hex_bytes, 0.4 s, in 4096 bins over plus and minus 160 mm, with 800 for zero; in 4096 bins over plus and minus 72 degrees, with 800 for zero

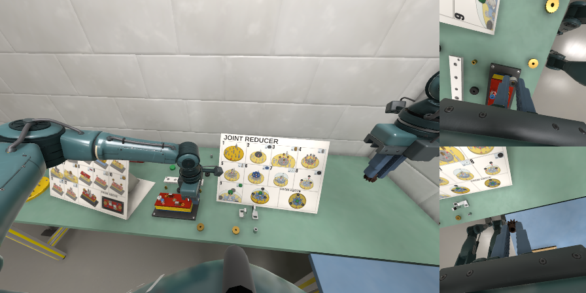R 380 269 243, 1 100 -1, 100 -1 -9, 13. L -87 479 305, 1 100 0, -10 0 -100, 14. Base. Head 5 38. Camera 596, 0 62 79, 100 0 0

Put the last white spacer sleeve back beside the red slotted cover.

800800800800800800FFF67474A873800800800FFF800800800800800
